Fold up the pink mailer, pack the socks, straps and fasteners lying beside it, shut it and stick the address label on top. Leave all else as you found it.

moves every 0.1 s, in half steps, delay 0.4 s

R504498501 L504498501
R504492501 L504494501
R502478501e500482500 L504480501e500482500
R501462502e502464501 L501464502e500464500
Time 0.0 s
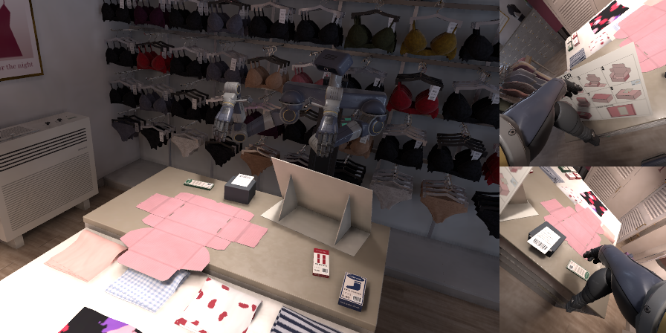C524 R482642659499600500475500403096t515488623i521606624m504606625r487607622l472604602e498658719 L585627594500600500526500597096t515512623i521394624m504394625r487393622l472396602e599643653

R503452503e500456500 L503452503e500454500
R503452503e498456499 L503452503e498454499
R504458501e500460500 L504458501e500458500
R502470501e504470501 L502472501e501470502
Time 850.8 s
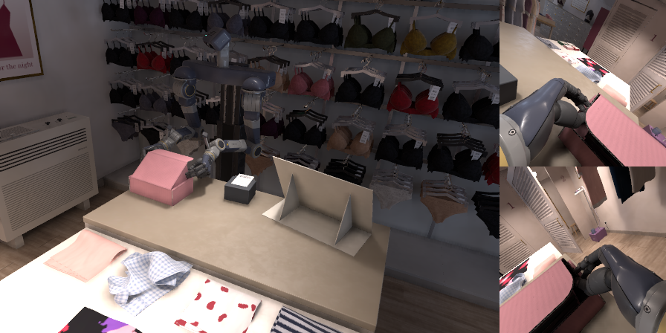C524 R392677636514541410402493481004t517536624i526557627m505552625r490543556l478542551e431678759 L443675610422540451450508586004t517463624i524444626m508446627r490457555l478458550e517679716

hold
Rt503515495i498491497m500496498 Lt498485495i499504499m498507497
Rt501506498i499497499m500498499 L504506499t499494499i500502500m499503499
Rt500499500i500501500m500501500 L504506501t500501500i500499500m500499500
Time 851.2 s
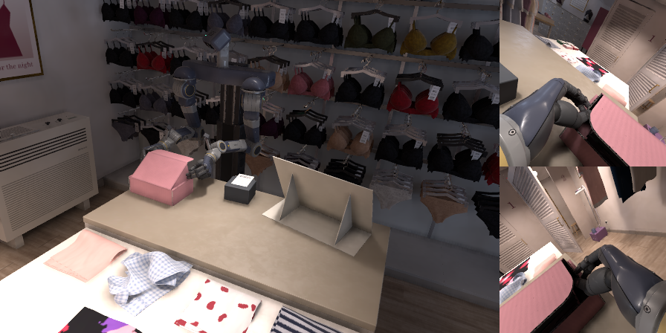C524 R392677636515541410402493481004t518535624i525557627m505552624r490543556l478542551e431678759 L444675610422539452451508587003t520464624i524445626m508447626r490457555l478458550e516679717

R500502500t500498500i499502500m500502500 Lt500502500i500498500m501497500
Rt500497500i500503500m500504500 Lt499503499i500496499m501495500
Rt500497500i500504500m500505501 Lt499503499i500496499m501495500
R502502501t499493500i500508499m500513502r500499502l500500502 Lt497507500i500492500m500488500r500501502l500501501
Rt498496500i499507499m500514502r500498506l500499503 Lt495507500m499491499r500502506l501502505
Rt498499500i498503499m500513501r500498504 Lt496502500r500501504l501502506
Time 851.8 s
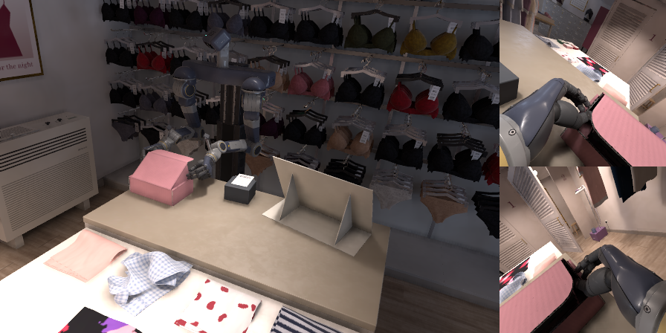C524 R392677635515542410402493480008t518533624i525559627m506552624r490543556l478542551e431679759 L444676610422540452451508587007t521467625i524443626m507446626r490457555l478458550e516679718

Ri499500499m500504500r500497504l501498505 Lt498498500r500501507
Rm501499500r500498504l500499503 Lt499497500
R502496501t499501500i500499500m501497500l500500503 Li499501499r500501504l500500502
R501496502m500497500l500500502 L503498503r500500502
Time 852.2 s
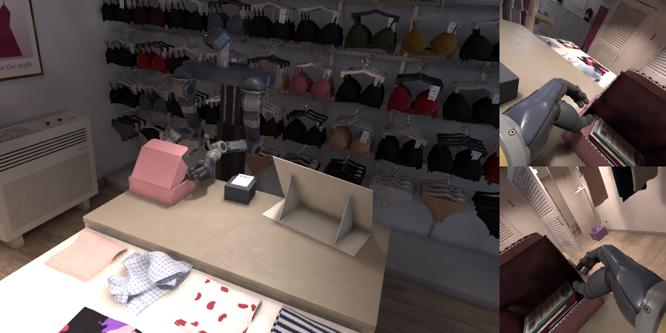C524 R392677635516542411402494480024t517527624i525566626m506565625r490541560l478541553e431679759 L445676610422540453451508587024t517474624i524435626m507435625r490459559l478460554e516679718

R502494515r500501502e519494508 L512494514l500500502
R504492528t500499500m500499500e527488521 L525490528498502499500t500501500i500498500m500499500
R502486540501498502500m500501500l501500501 L543480532500510494500
R499482546505494506500t500498500i500502500m500502500 L557468526501518484500t500504500i500497500m500497500l501501501
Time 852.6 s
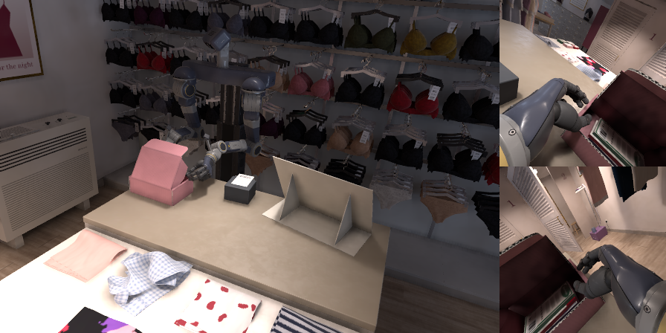C524 R392677635516542411402494480022t515529624i524565626m507566625r490539564l478540558e430679759 L444676610422540453451508587021t515471624i524435625m507435625r490460565l478460558e516679718

R490476541508488507500l500499501 L556460507499526477500t500503500
R481472530512482510500 L549460490499530475500
R474466523515478513500t500498500i500502500m500502500 L541458483498534472500t500503500i500496500m499497500
R468462524518474516500 L534458477495538469500t500503500
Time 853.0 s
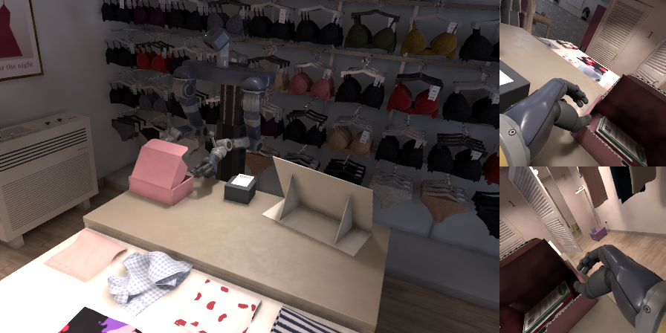C524 R392675642516543411403493479022t515528624i524565626m506565625r490540566l479540559e435676763 L451673615421543457456509589023t515472624i523434625m507434625r490460566l478460559e518676724

R466456523522470517500 L528458471489542467500t500505500i500495500m500496500
R469452518522468517500 L517468463478544468500t500505500i500496500m500496500
R479448508524468516500t500502500i500498500m500499500 L506482458471544472500t500505500i500496500m500495500
R492442498528470513500t501507499i500496499m500497499r500500499l501501499 L497488455468542474500t500505500i500495500m500494500
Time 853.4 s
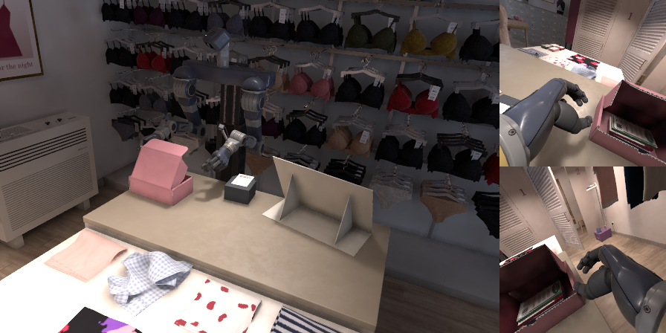C524 R388669649524553419407488465026t515526624i524568626m506567625r490540566l478539560e431676766 L462665613423559474480517597030t515476624i523431625m506430625r490460566l479461560e521678718

R505434489530470511500t500505500i500495500m500496500r500500501l501500500 L492486456468540474500t500504500
R513432485531472509500t500503499i500497499m500498499r499500500 L492486458468540476500t500506500i500494500m500494500
R517434484531474507500t500507498i499496499m500497499r500501498l500500498 L493486460468538476500m500497500
R514448488525480506500t500503500i500496500m500496500r500501500l500501500 L495488469474530482500t500507500i500493500m500494500
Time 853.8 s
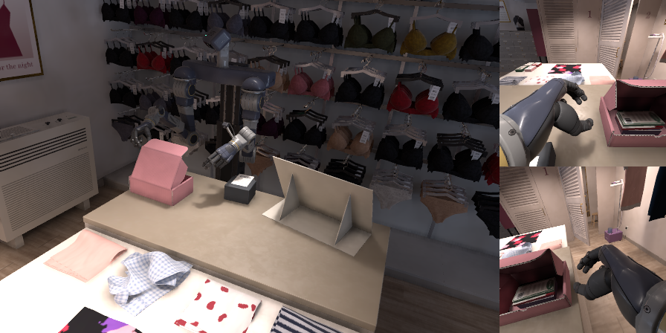C524 R382659652533569436420485442026t515527624i524567626m506568625r490540566l478539560e422681748 L465660605432572487517533593041t515481624i523425625m506425625r490460566l479461560e511682697

R511464491518486503500t500501501m500497501r500500501l500500501e449460434 L498490480483522487500
R511468493513488504500m500497501l500500501e442464464 L498492487486518490500
R511466491511488503500t500504499i500498499m500498499r500499500e408460493 L496492486485516489500
R514460488516484503500t500502500i500499500m500498500e364436513 L494492477481522486500t500504500i500496500m500496500
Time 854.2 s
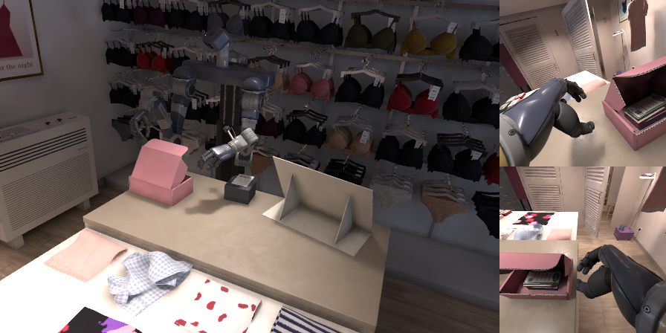C524 R384645649539583460434495425014t515534623i523562625m506564624r490541565l479539559e404676716 L464657596443581487550547573054t515487624i523419625m506419625r490460566l479461560e506680679

R517452486524478505500t500504499i499498499m500498499r500500499e344396511 L493490469476530482500m500496500
R525446480531476507500t500502501i500497501m500496501r500500501e364366492 L493490462471536479500t500506500i500495500m500494500
R539446474533478510500t500502501i500497501r500500501e404354471 L493490460468538476500t500505500i500496500m500495500
R557456471530482511500t500502501i500496501m500496501e449366455 L489492459468540476500t500506500i500494500m500494500
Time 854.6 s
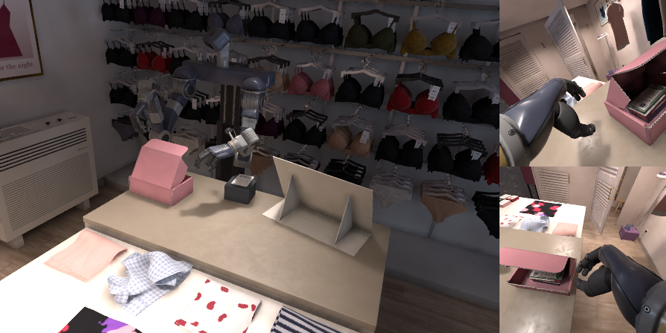C524 R387638647539588473442501419009t515535624i524559625m506560625r490540566l479539560e389667706 L463656592448584486564549559062t515492624i523415625m506415625r490460566l479461560e505677671

R573472472527486514500t500504500i500494500m500495500e485390445 L483496459467542477500t500506500i500494500m500495500
R583486473523490515500t500505500m500495500e510404440 L470502460466542481500t500506500i500494500m500494500
R585492474521492515500t500506498i499495498m500497498r500500499e524412441 L452514458466544488500t500506500i500495500m500494500
R580494476519494514500t501512496i498493497m500494497r500500497l500500498e534416443 L438526458467546492500t500506499i500494500m500494500
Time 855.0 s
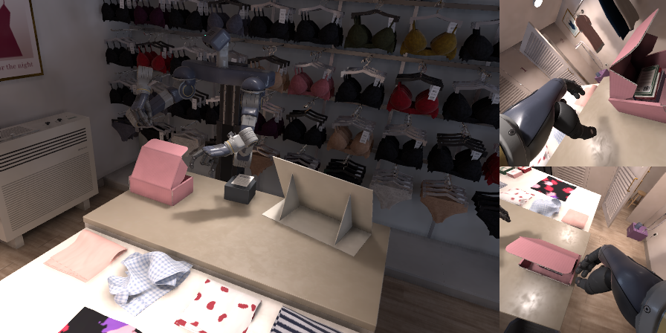C524 R393627643534594501455517412004t515538625i524556626m506556626r490540566l479539560e361640704 L461654583459589480584546528075t515498624i523408625m506408625r490460566l479461560e505671658

R570496477517494513500t502518493i498491496m499492496l501500497e532418455 L429530460466546494500t500505499i500498501m500494500
R556496481514496510500r500500497e531426468 L431530465468542495500t501505499i500496499m500494500
R543494488510496507500r500500497l501501497e525442478 L444522472474534496500i500497499
R531496495507498504500r500500497e519460487 L463514485482522499500
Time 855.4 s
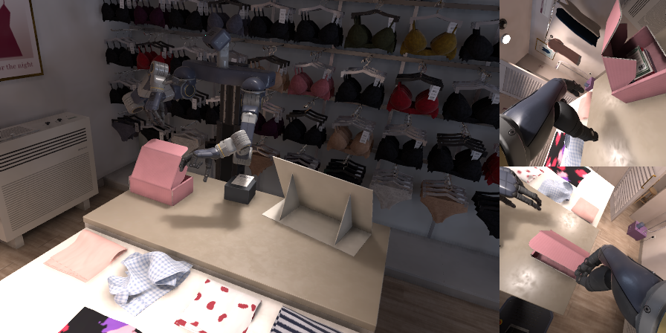C524 R410624638522595520459528413000t515542624i523551626m506552625r490540566l479539559e361618692 L453657572462588471592536487091t515506624i524400625m506400625r490460566l479461560e504662646

Rr500500497l500500498e511484493 L485504495492510500500
R503498503500500500500r500500497l500500498 L498500501
Rl500500498
Rr500501498l500501498
